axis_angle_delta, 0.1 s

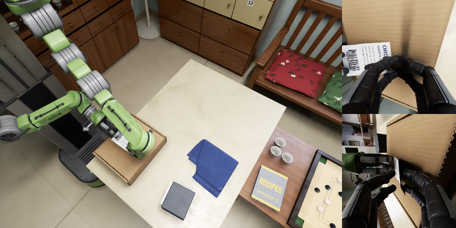R 423 108 117, 87 5 -50, -49 -9 -87, 13, tips 18 -14 147, 18 15 146, -18 15 147, -18 -14 146. L 548 106 90, -34 -1 -94, 94 2 -34, 0, tips 18 5 145, 18 -5 147, -18 -6 147, -18 4 146. Base. Camera 904 -46 995, -33 40 -86, 80 61 -2

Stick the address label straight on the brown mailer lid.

right position: 0.1 0.0 0.0; thumb: 0.0 0.0 0.0; index: 0.0 0.0 0.0; middle: 0.0 0.0 0.0; ring: 0.0 0.0 0.0
left position: 0.0 0.0 -0.3; rotation: -0.85 0.46 0.26 0.2; thumb: 0.0 -0.8 -0.4; index: 0.0 1.7 -0.8; middle: 0.0 1.7 -0.9; ring: 0.0 -1.6 -0.8
base: 0.0 0.0 0.0
